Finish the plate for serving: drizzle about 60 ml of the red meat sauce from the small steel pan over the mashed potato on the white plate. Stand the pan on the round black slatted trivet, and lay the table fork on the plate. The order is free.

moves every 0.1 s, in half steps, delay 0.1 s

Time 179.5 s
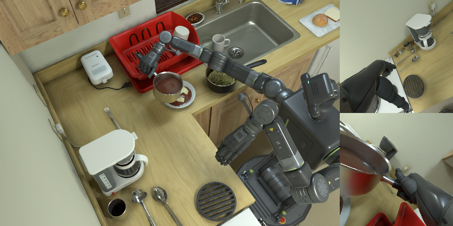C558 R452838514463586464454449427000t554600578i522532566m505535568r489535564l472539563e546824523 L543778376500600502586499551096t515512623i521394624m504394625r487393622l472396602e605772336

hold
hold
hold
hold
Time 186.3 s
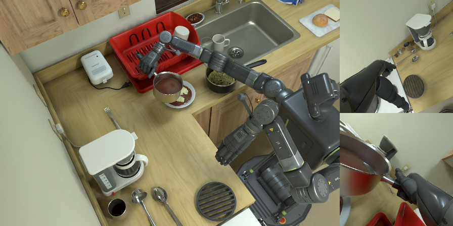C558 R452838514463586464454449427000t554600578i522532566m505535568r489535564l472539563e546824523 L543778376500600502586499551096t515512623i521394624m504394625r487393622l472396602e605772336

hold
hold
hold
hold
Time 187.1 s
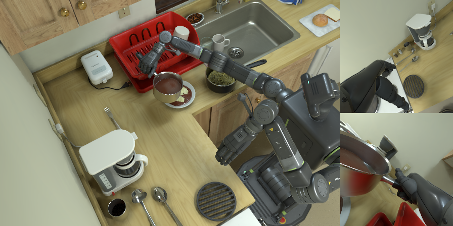C558 R452838514463586464454449427000t554600578i522532566m505535568r489535564l472539563e546824523 L543778376500600502586499551096t515512623i521394624m504394625r487393622l472396602e605772336

hold
hold
hold
hold
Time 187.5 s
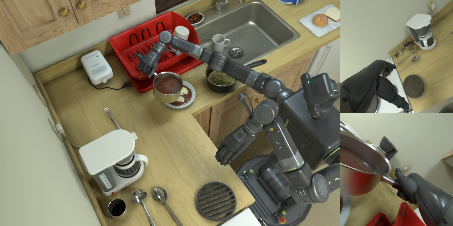C558 R452838514463586464454449427000t554600578i522532566m505535568r489535564l472539563e546824523 L543778376500600502586499551096t515512623i521394624m504394625r487393622l472396602e605772336

hold
hold
hold
hold
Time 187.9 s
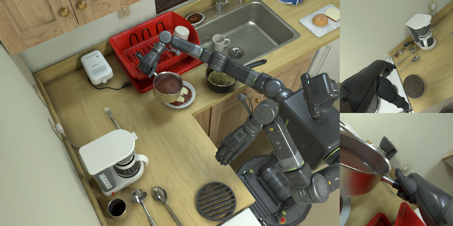C558 R452838514463586464454449427000t554600578i522532566m505535568r489535564l472539563e546824523 L543778376500600502586499551096t515512623i521394624m504394625r487393622l472396602e605772336

hold
hold
hold
hold
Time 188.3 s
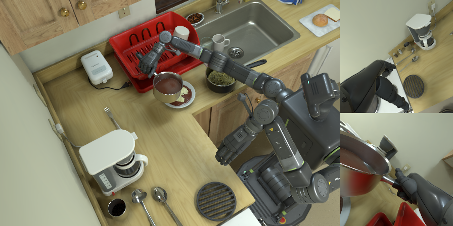C558 R452838514463586464454449427000t554600578i522532566m505535568r489535564l472539563e546824523 L543778376500600502586499551096t515512623i521394624m504394625r487393622l472396602e605772336

hold
hold
hold
hold
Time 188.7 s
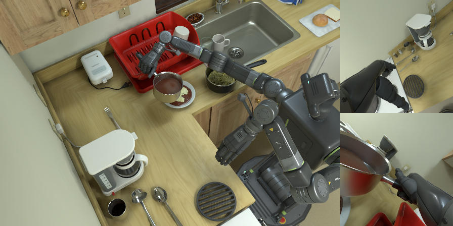C558 R452838514463586464454449427000t554600578i522532566m505535568r489535564l472539563e546824523 L543778376500600502586499551096t515512623i521394624m504394625r487393622l472396602e605772336

hold
hold
hold
hold
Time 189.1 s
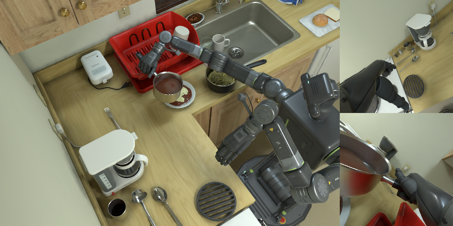C558 R452838514463586464454449427000t554600578i522532566m505535568r489535564l472539563e546824523 L543778376500600502586499551096t515512623i521394624m504394625r487393622l472396602e605772336

hold
hold
hold
hold
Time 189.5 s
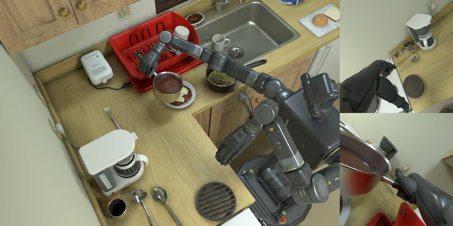C558 R452838514463586464454449427000t554600578i522532566m505535568r489535564l472539563e546824523 L543778376500600502586499551096t515512623i521394624m504394625r487393622l472396602e605772336

hold
hold
hold
hold
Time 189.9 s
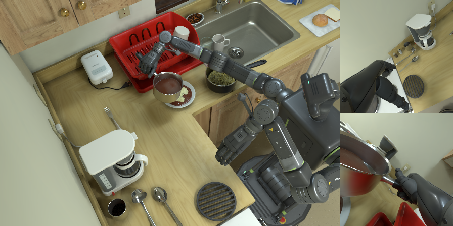C558 R452838514463586464454449427000t554600578i522532566m505535568r489535564l472539563e546824523 L543778376500600502586499551096t515512623i521394624m504394625r487393622l472396602e605772336

hold
hold
Re507496508
Re509490511
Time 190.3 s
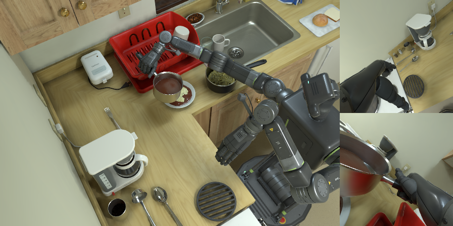C558 R452838514463586464454449427000t554600578i522532566m505535568r489535564l472539563e546824523 L543778376500600502586499551096t515512623i521394624m504394625r487393622l472396602e605772336

Re511484515
Re512478516
Re515474519
Re516468521
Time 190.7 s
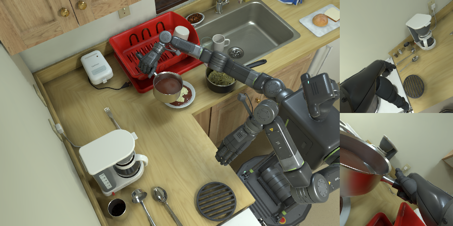C558 R452838514463586464454449427000t554600578i522532566m505535568r489535564l472539563e546824523 L543778376500600502586499551096t515512623i521394624m504394625r487393622l472396602e605772336

Re517462522
Re518458524
Re519454526
Re520448527
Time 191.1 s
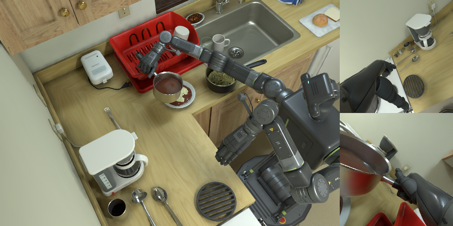C558 R452838514463586464454449427000t554600578i522532566m505535568r489535564l472539563e546824523 L543778376500600502586499551096t515512623i521394624m504394625r487393622l472396602e605772336

Re520444527
Re523440528
Re523440528
Re523440528
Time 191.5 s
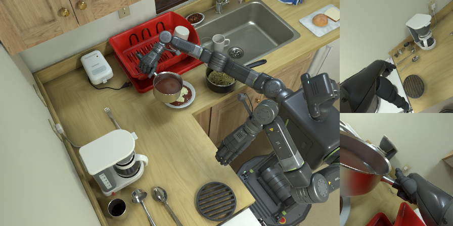C558 R452838514463586464454449427000t554600578i522532566m505535568r489535564l472539563e546824523 L543778376500600502586499551096t515512623i521394624m504394625r487393622l472396602e605772336

Re523440528
Re523440528
Re523440528
hold
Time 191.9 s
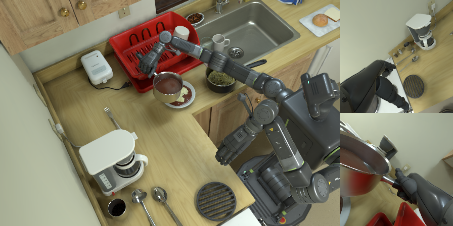C558 R452838514463586464454449427000t554600578i522532566m505535568r489535564l472539563e546824523 L543778376500600502586499551096t515512623i521394624m504394625r487393622l472396602e605772336

hold
hold
R510492494
hold
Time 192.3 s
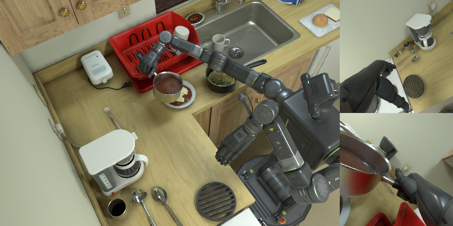C558 R452838514463586464454449427000t554600578i522532566m505535568r489535564l472539563e546824523 L543778376500600502586499551096t515512623i521394624m504394625r487393622l472396602e605772336

R510494490496498493500
R510494485496496493500
R511494480496496493500
R514492476498496492500
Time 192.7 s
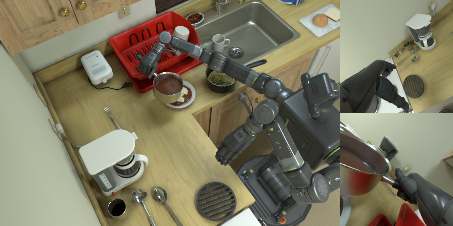C558 R452838512465586463455449426000t554600578i522532566m505535568r489535564l472539563e546824523 L543778376500600501586499551096t515512623i521394624m504394625r487393622l472396602e605772336

R515492473498496492500
R515492470498494492500
R514490469498494492500
R514490464498494492500
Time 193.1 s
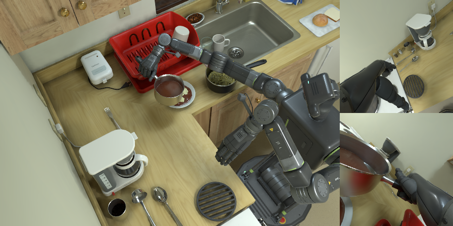C558 R453838507467587462456451425000t554600578i522532566m505535568r489535564l472539563e546825523 L543778376500600502586499551096t515512623i521394624m504394625r487393622l472396602e605772336

R513492463497494490500
R514492464497492490500
R514492464498492492500
R515494462498492492500
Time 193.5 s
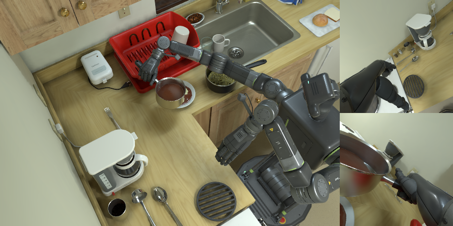C558 R455838500472588461459452422000t554600578i522532566m505535568r489535564l472539563e546826522 L543778376500600502586499551096t515512623i521394624m504394625r487393622l472396602e605772336

R515494462497492490500
R515492462498492489500
R516490463499492491500
R516492463499492491500
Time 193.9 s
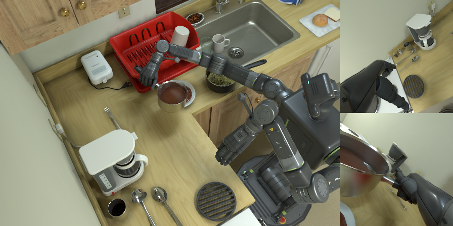C558 R456838492476589460463454419000t554600578i522532566m505535568r489535564l472539563e545827521 L543778376500600502586499551096t515512623i521394624m504394625r487393622l472396602e605772336

R514492464499494491500
R512492465499494491500
R513492467498494492500
R514492471498494492500
